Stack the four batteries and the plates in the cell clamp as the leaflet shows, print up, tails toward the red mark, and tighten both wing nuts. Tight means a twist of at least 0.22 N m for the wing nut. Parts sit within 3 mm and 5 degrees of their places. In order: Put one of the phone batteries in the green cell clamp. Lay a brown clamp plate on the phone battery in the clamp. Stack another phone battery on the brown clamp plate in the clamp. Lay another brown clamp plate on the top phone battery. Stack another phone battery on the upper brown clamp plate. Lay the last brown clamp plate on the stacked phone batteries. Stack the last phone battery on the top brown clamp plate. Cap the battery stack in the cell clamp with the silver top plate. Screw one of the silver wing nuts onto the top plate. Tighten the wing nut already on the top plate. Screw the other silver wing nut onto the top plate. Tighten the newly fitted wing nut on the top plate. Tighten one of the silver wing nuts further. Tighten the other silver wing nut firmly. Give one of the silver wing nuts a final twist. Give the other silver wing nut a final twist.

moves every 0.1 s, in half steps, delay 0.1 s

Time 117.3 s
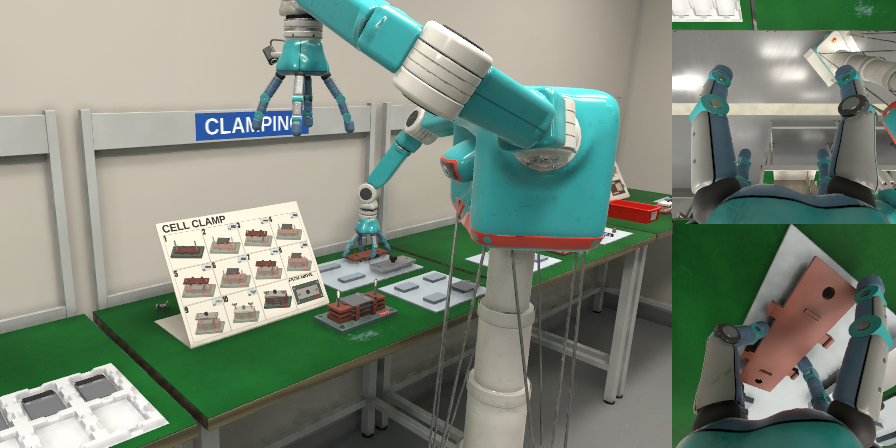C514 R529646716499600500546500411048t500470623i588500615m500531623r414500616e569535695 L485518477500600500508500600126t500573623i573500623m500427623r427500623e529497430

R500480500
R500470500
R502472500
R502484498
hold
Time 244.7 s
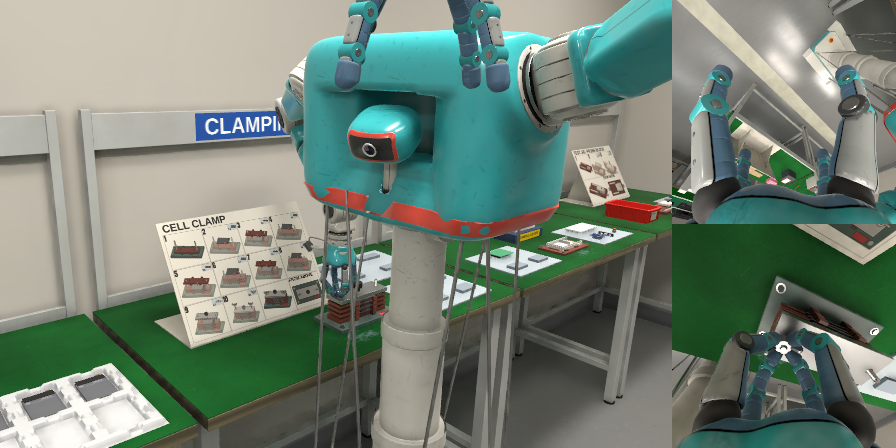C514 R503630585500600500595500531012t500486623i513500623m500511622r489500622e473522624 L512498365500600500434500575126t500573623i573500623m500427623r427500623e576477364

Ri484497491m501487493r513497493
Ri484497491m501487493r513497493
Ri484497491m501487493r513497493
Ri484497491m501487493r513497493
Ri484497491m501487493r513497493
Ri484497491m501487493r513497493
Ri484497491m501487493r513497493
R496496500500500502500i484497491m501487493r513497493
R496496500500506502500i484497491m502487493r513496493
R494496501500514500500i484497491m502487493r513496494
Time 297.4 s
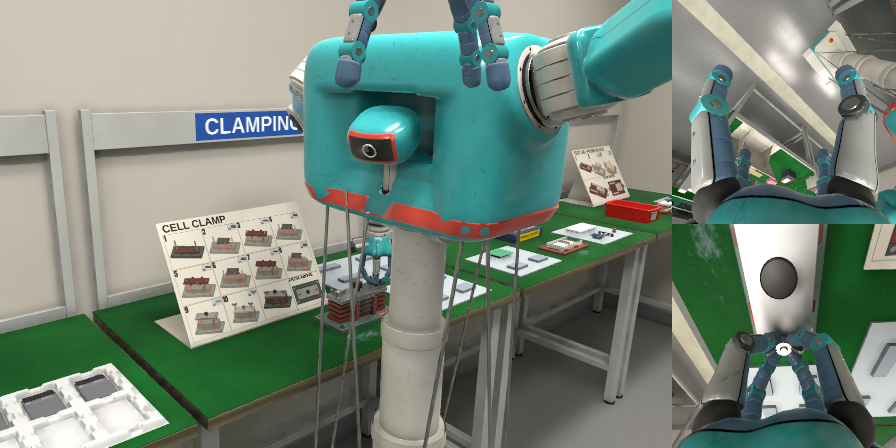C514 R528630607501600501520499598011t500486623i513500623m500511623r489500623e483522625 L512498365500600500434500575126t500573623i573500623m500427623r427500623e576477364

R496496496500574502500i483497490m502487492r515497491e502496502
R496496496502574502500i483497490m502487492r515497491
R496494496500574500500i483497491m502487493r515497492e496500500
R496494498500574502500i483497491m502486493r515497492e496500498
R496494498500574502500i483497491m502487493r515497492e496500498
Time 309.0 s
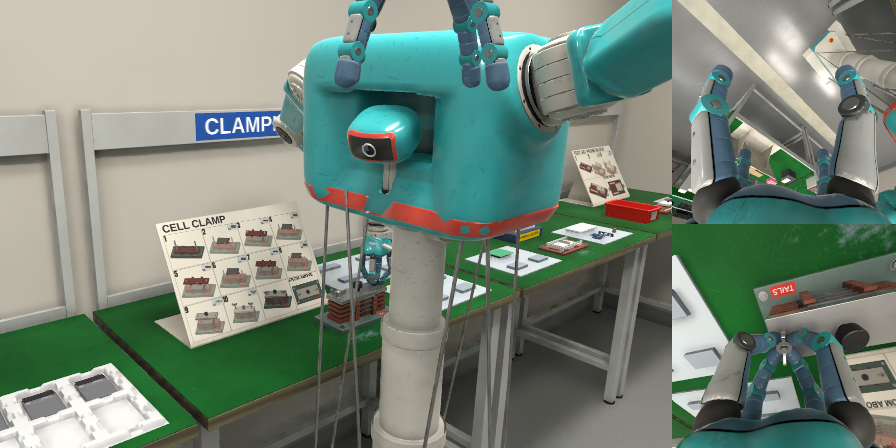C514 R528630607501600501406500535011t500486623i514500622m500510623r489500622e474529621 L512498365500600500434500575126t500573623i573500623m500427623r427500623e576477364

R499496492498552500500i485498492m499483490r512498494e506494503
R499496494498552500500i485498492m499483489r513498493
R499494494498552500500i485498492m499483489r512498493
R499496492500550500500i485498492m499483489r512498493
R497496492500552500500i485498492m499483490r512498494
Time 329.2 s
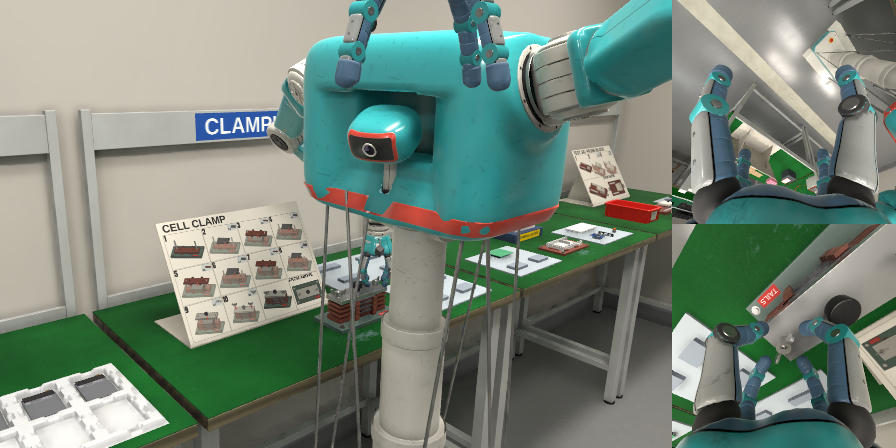C514 R528629606500600500424500565048t500469623i531500624m500531623r469500623e470534618 L512498365500600500434500575126t500573623i573500623m500427623r427500623e576477364

R502498500500402500500e480524482
R500498500500402500500
R500496500500400500500
R500496500500402500500
R502498500500402498500e483526476
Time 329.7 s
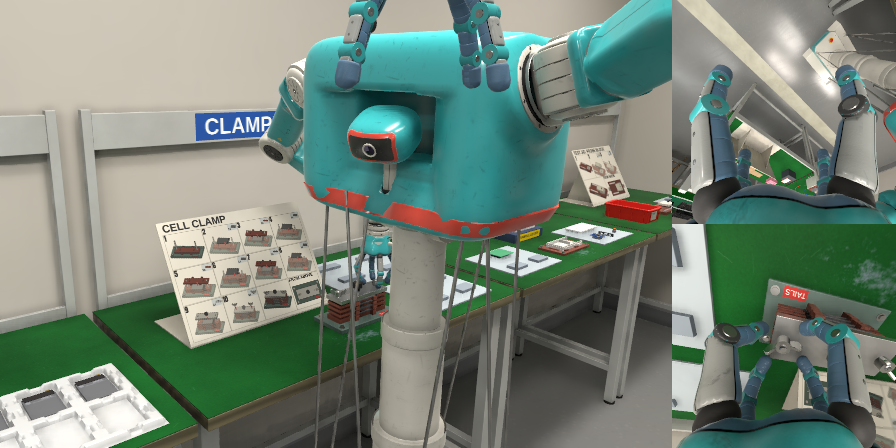C514 R528629607500600500403500475048t500469623i531500624m500531623r469500623e466539614 L512498365500600500434500575126t500573623i573500623m500427623r427500623e576477364

R502498500500402500500e488520483
R500498500500402500500e495510490
R500496502500400500500e500502498
R500498500500400500500e498502498
R500498500500404500500e500502500
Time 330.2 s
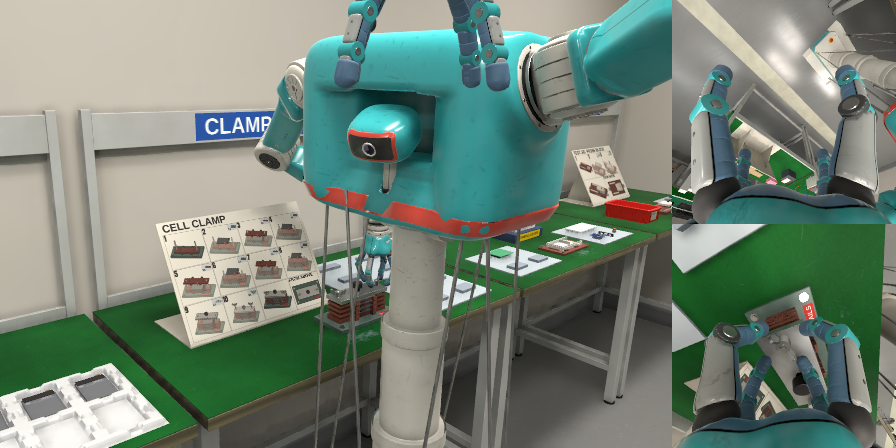C514 R528629606500600500463500407048t500469623i531500624m500531623r469500623e463543610 L512498365500600500434500575126t500573623i573500623m500427623r427500623e576477364

R500496500500422500500e500500500
R502496502500444500500e505494506
R502498500500470500500
hold
R500496500
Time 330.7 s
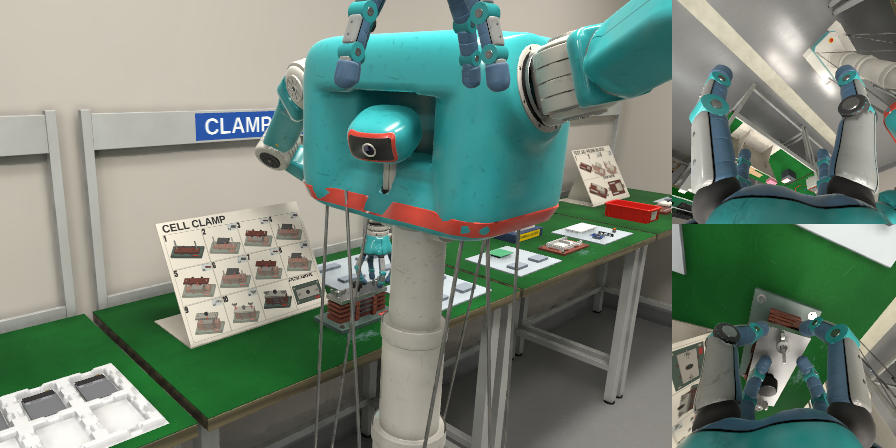C514 R528630607500600500525500403048t500469623i531500624m500531623r469500623e463543611 L512498365500600500434500575126t500573623i573500623m500427623r427500623e576477364

hold
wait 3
R500498500t500504500i495500500m500496500r504500500
Rt500505500i494500500m500495500r505500500
Rt500505500i494500500r505500500
Rt500505500i494500500m500495500r505500500
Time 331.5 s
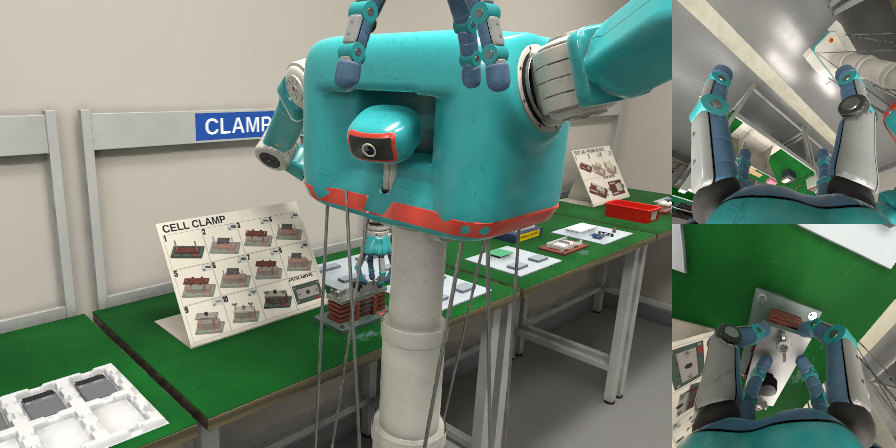C514 R528629606500600500525500403042t500472623i528500624m500528623r472500623e463543611 L512498365500600500434500575126t500573623i573500623m500427623r427500623e576477364

Rt500505500i494500500m500495500r505500500
Rt500505500i494500499m500495500r505500500
Rt500505500i494500499m500495500r505500500
Rt500505500i494500500m500495500r505500500
Rt500505500i495500500m500495500r505500500
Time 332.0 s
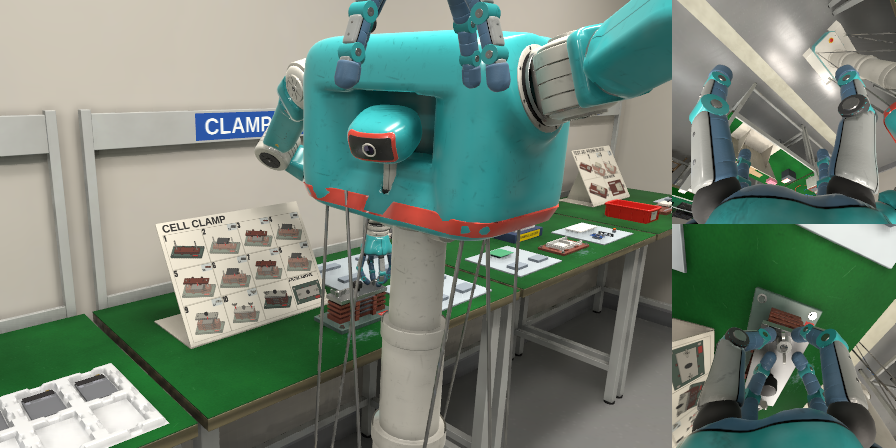C514 R528629606500600500525500403028t500480623i519500623m500521623r479500623e463543611 L512498365500600500434500575126t500573623i573500623m500427623r427500623e576477364

Rt500505500i495500500m500495500r505500500
Rt500505500i494500500m500495500r505500500
Rt500505500m500495500r506500500
Rt500500499i500500499m500495500r506500500
Rt500499499m500494500r501500499
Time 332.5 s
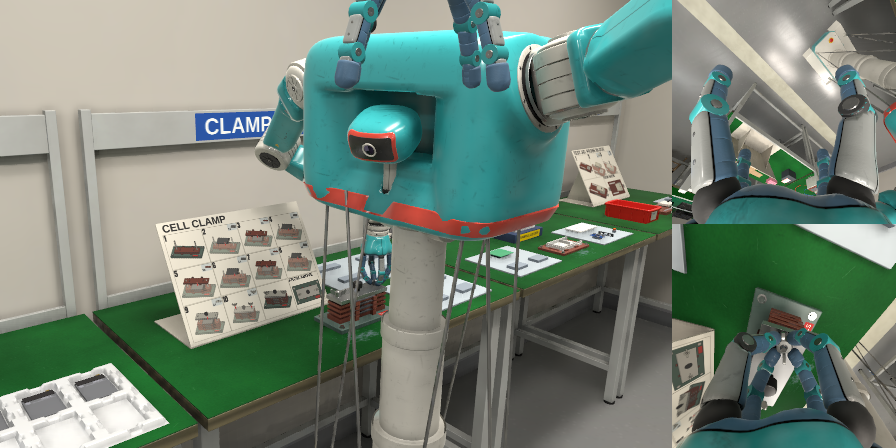C514 R528629607501600500525500403015t500486624i514500624m500515623r485500624e463543611 L512498365500600500434500575126t500573623i573500623m500427623r427500623e576477364

Rt500506497i491500496m500494497r507500496
Rt500511496i485500494m500490494r511500494
R500498502t500511495i484500493m500490493r512500494
Ri486500493m500489494
hold
R500496500500502500500t500509496
R500496500500510500500
R500498500500520500500
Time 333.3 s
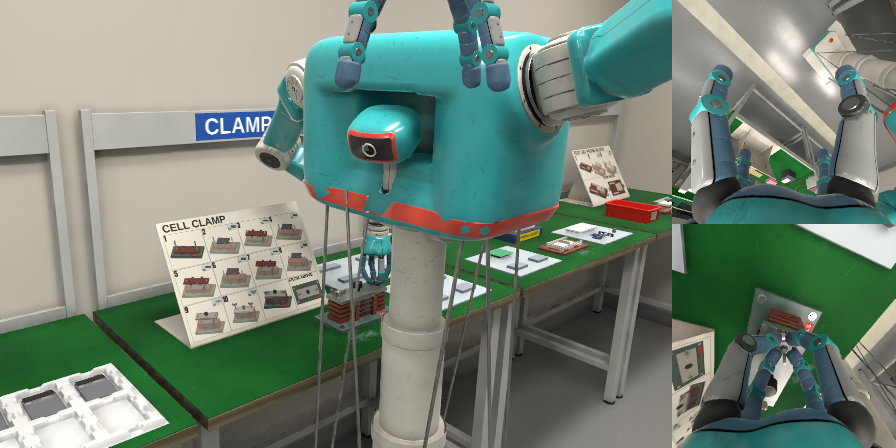C514 R528629607501600500525500403012t500487623i513500624m500513623r487500623e463543611 L512498365500600500434500575126t500573623i573500623m500427623r427500623e576477364

R500498500500532500500
R500498500500542500500
R500498500500546500500
R498498500500548500500
R498496500500548500500
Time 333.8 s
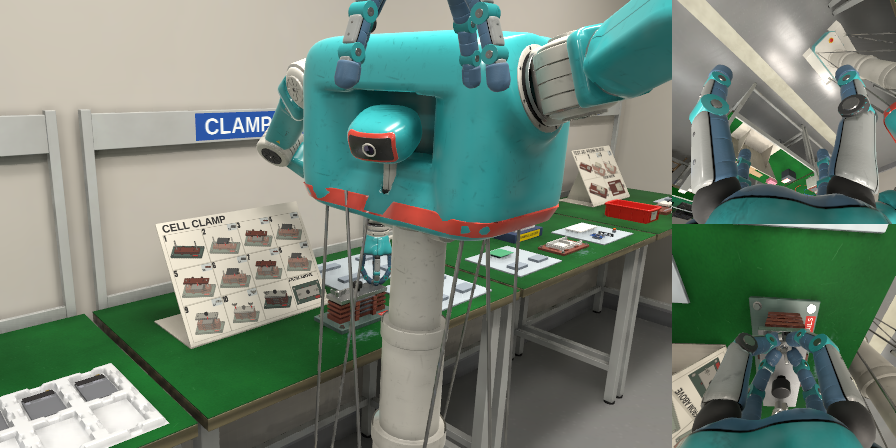C514 R528630607501600500493500400012t500488623i512500623m500513623r487500623e465540613 L512498365500600500434500575126t500573623i573500623m500427623r427500623e576477364

R498496500500546502500t500510495i486499493m501488493r512499493
R498496500500546502500i484499492m501487493r514499493
R500496500500546500500t500512494i483499491m501485492r515499492
R500496500500548500500t500512493i482499490m501485491r516499491
R500496500500548500500i482499490m501485491r516499491
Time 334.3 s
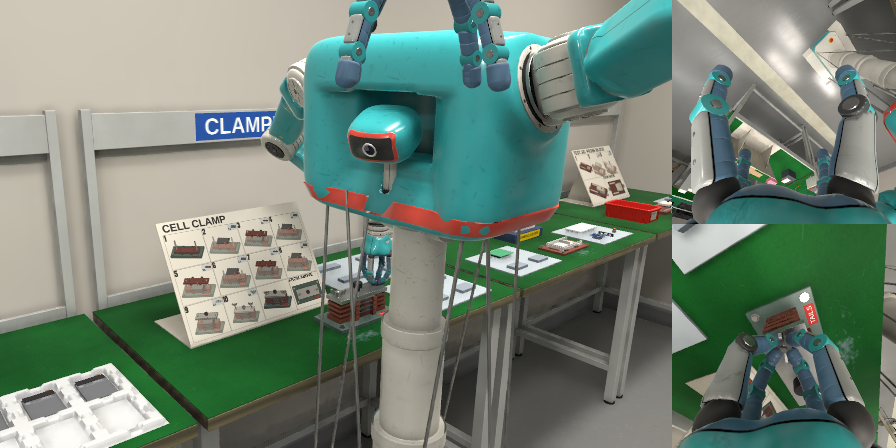C514 R528630607500600500450500414011t500488623i512500623m500512623r488500623e467537616 L512498365500600500434500575126t500573623i573500623m500427623r427500623e576477364

R500496500500546500500t500509495i487499493m501489494r511499494
R500496500500546500500t500509496i487499494m501490495r511499495
R500496500500548500500i487499493m501489494r511499494
R500496500500548500500i487499493m501489494r511499494
R500496500500546500500i487499493m501489494r511499494
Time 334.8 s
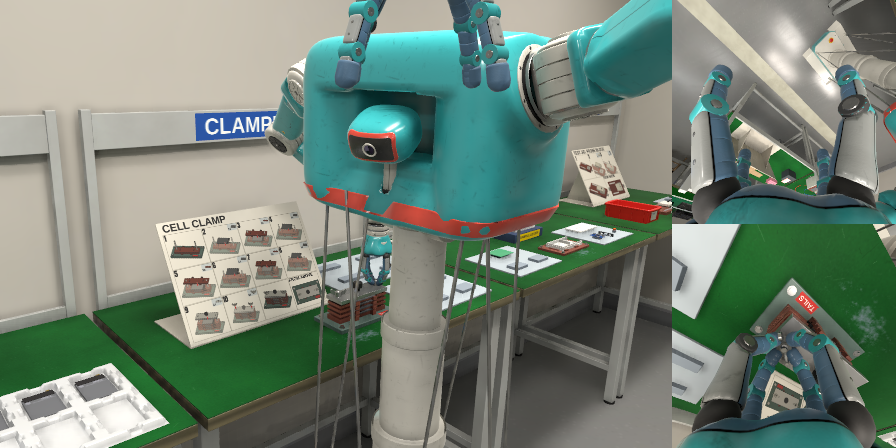C514 R528630607501600500417501445011t500488624i512500624m500512623r487500623e470534618 L512498365500600500434500575126t500573623i573500623m500427623r427500623e576477364

R498496500500546500500i487499493m501489494r511499494
R498496500500548500500i487499493m501489494r511499494e504494504
R498496500500548502500t500510495i486499493m501489494r512499494
R498498500500546502500t500509495i487498493m501489494r511498494
R500498500500546500500t500511494i485498492m501488493r513498493
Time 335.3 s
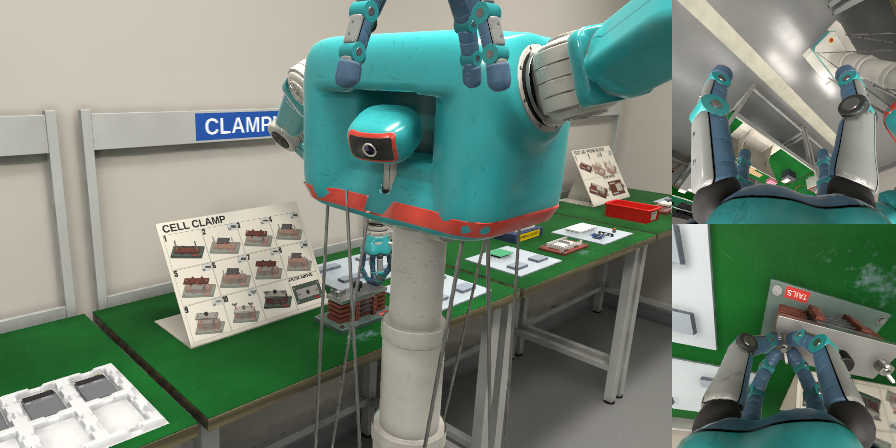C514 R528630607501600500401501487011t500487624i512500624m500512623r487500623e472532620 L512498365500600500434500575126t500573623i573500623m500427623r427500623e576477364

R500496500500548500500i484498491m501486492r515498492
R500496500500548500500t500509495i487498493m501490494r511498494
R500496500500546500500i487498493m501490494r511498494
R500496498500546500500i487498493m501490494r511498494
R500496500500548500500i487498493m501490494r511498494
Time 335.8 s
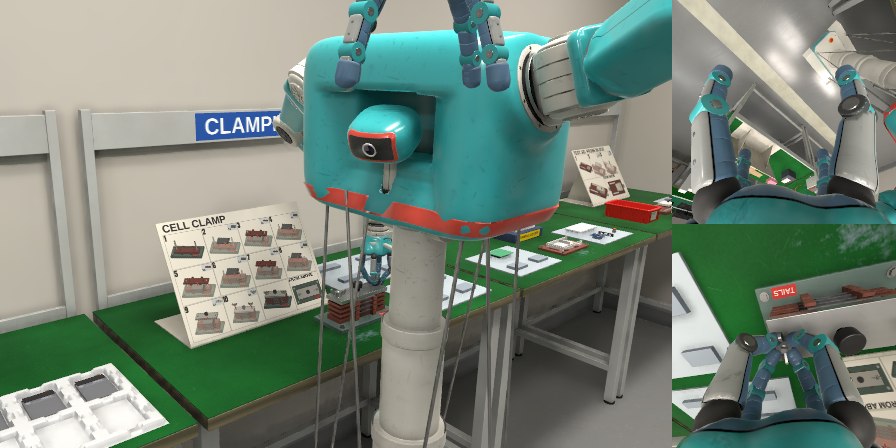C514 R528630607501600500405501531011t500488623i512500623m500512622r487500623e474529621 L512498365500600500434500575126t500573623i573500623m500427623r427500623e576477364

R498496500500548502500i487498494m501489495r512498494
R500496500500546502500i487498493m501489495r512498494
R500496500500546500500t500510495i486498493m501489495r512498494
R500496500500548500500t500509495i487498493m501489494r511498494
R500496500500548500500i487498493m501489494r511498494
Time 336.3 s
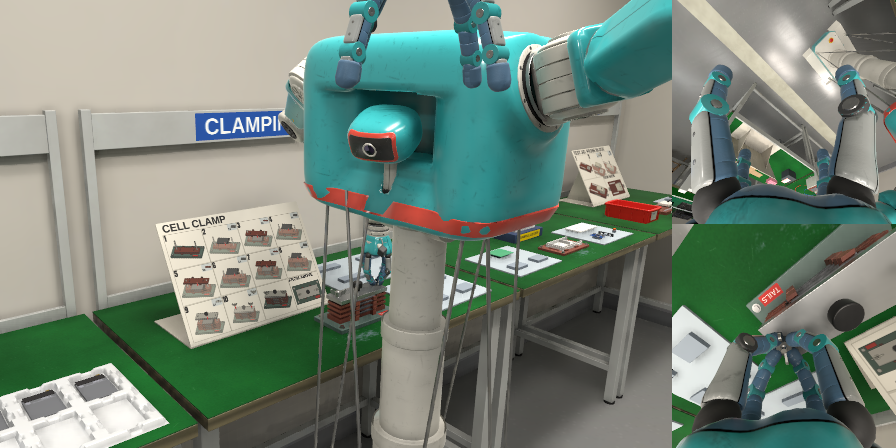C514 R528630607500600500428500569011t500488623i512500623m500513623r487500623e478526623 L512498365500600500434500575126t500573623i573500623m500427623r427500623e576477364

R500496500500546500500i487498493m501489494r512498494e504494502
R500496500500546500500i487498493m501489494r512498494
R500496500500548500500i487498493m501489494r512498494
R500496500500548500500i487498493m501489494r512498494
R500496500500546500500i487498493m501489494r512498494
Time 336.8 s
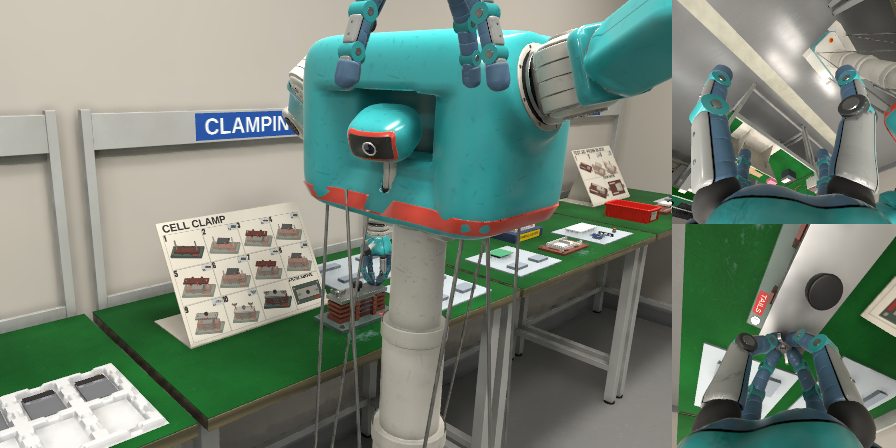C514 R528630607500600500466500594011t500488623i512500623m500513623r487500623e480524624 L512498365500600500434500575126t500573623i573500623m500427623r427500623e577476364

R500496498500546500500i487498493m501489494r512498494
R500496498500546500500i487498493m501489494r512498494
R500496500500548500500i487498493m501489494r512498494
R500496500500548500500i486498493m501488494r512498494
R500496500500546500500i487498493m501489494r512498494e500498502
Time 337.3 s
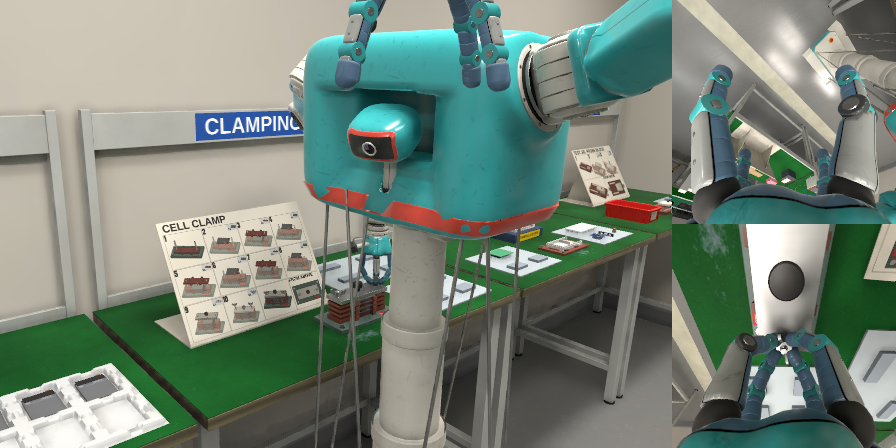C514 R528630607500600500511500599011t500488623i512500623m500513623r487500623e484521625 L512498365500600500434500575126t500573623i573500623m500427623r427500623e577477364

R500496500500546500500i487498493m501489494r512498494e492504499
R500496500500548500500i487498493m501489494r512498494
R500496500502548500500t500509496i487498493m501489494r512498494e504496502
R500496500502546500500i487498494m501489495r512498494e496502500
R500496500500546500500i487498494m501489495r512498494
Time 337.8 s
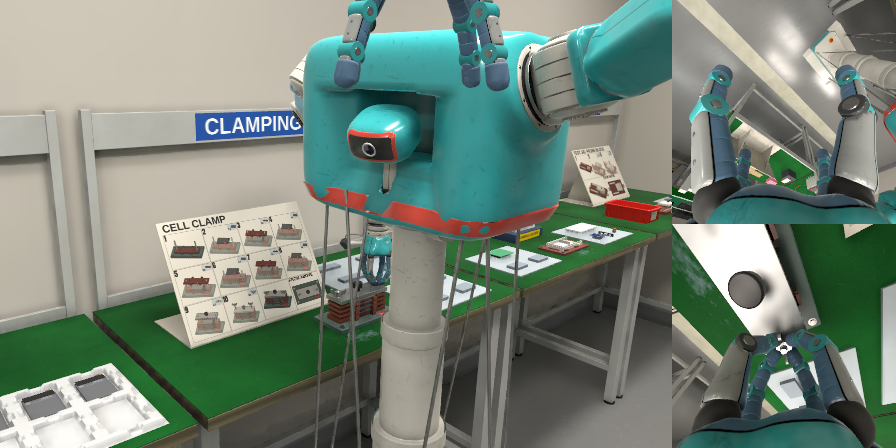C514 R528630607500600500553500585011t500488623i512500623m500513623r487500623e485521625 L512498365500600500434500575126t500573623i573500623m500427623r427500623e576477364

R500496500500548500500i487498493m501489494r512498494e498500500
R500496500500548500500i487498493m501489494r512498494e494504497
R500496500500546500500i487498493m501489494r512498494
R500496500500546500500i487498493m501489494r512498494e504496502
R500496500500546500500i487498493m501489494r512498494e496502500
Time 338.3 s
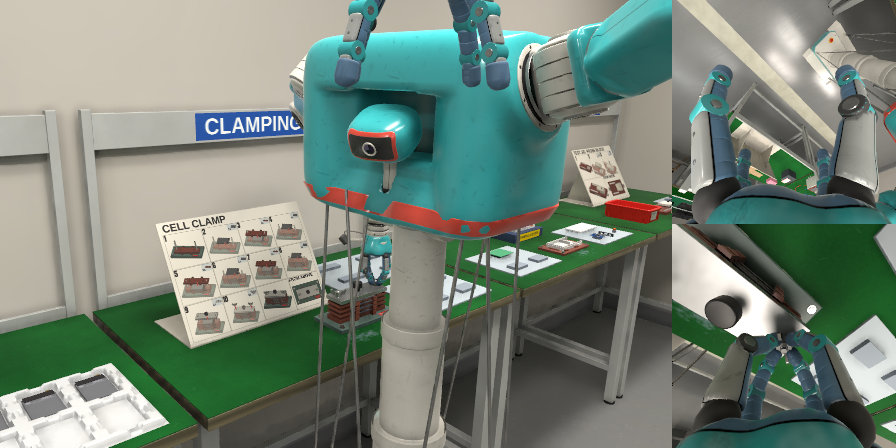C514 R528630607500600500582500557011t500488623i512500624m500513623r487500623e484521625 L512498365500600500434500575126t500573623i573500623m500427623r427500623e577476364

R500496498500538500500i487498493m501489494r512498494
R500496498500526500500i487498493m501489494r512498494
R500496498500514500500t500509495i486498493m501488494r512498494
Ri487498493m501489494r511498494
Ri487498493m501489494r511498494
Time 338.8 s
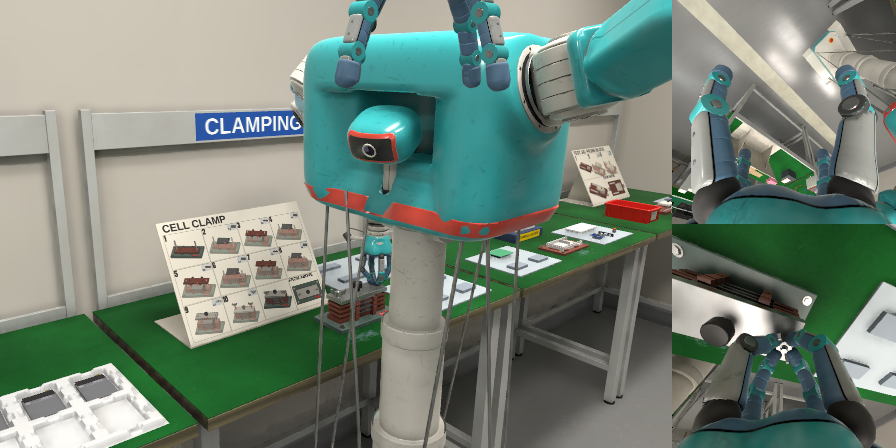C514 R528630607500600500597500526011t500488623i512500624m500513623r487500623e485521626 L512498365500600500434500575126t500573623i573500623m500427623r427500623e576477364

Rt500510495i485498492m501487493r513498493
Rt500511494i483498491m501485492r515498492
Ri482498490m501484491r516498491
Ri482498490m501484491r516498491
Ri482498490m501484491r516498491
Ri482498490m501484491r516498491
Ri482498490m501484491r516498491
Ri482498490m502484491r516498491
Ri482498490m502484491r516498491
Ri482498490m502484491r516498491
Ri482498490m502484491r516498491
Ri482498490m502484491r516498492
Ri482498490m502484491r516498492
Ri482498490m502484491r516498491
Ri482498490m502484491r516498491
Ri482498490m502484491r516498491
Ri482498490m502484491r516498491
Ri482498490m502484491r516498491
Ri482498490m502484491r516498491
Ri482498490m502484491r516498491
Ri482498490m502484491r516498491
R500496498500502500500i482498490m502484491r516498491
R500496500500506500500i482498490m502484491r516498491
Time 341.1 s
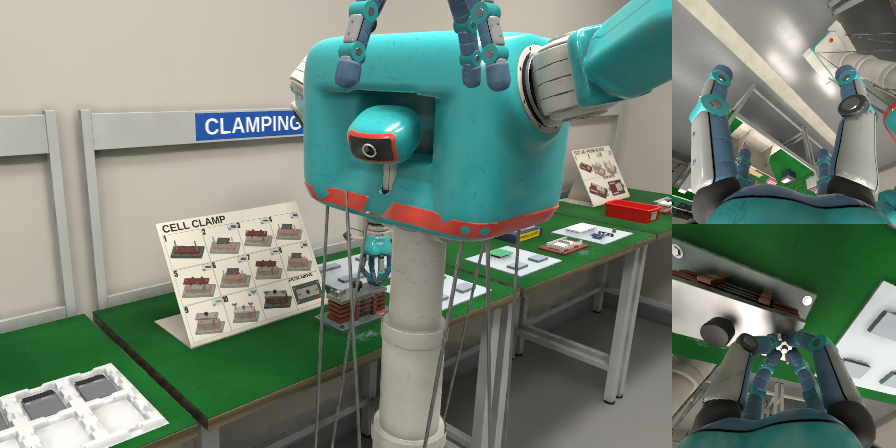C514 R528630607500600500597500526011t500488623i512500624m500513623r488500623e485521626 L512498365500600500434500575126t500573623i573500623m500427623r427500623e576477364

R500496500500512500500i482498490m502484491r516498491
R500496498500518500500i482498490m502484491r516498491
R502496498500524500500t500508495i486498492m502489494r511498494
R500496498500526500500t500509495i485498492m502487493r512498493e502498500
R500496498500526500500t501511494i483498490m502486492r514498492
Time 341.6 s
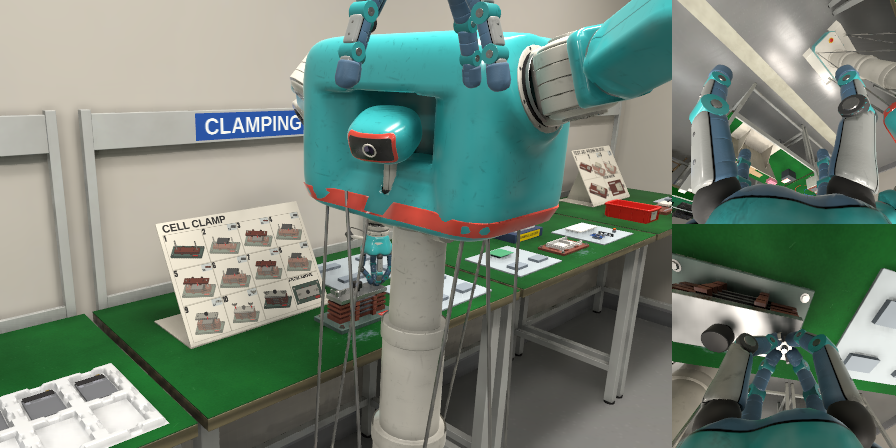C514 R528630607500600500599500512011t500488623i512500624m500513623r488500623e486520626 L512498365500600500434500575126t500573623i573500623m500427623r427500623e576477364

R500496500500526500500i481498489m502484491r516498491
R500496500500526500500i481498489m502484491r516498491
R500496498500526500500i482498490m502484491r516498491
R500496498500526500500i484498491m502486492r514498492
R500496498500526500500i482498490m502484491r516498491
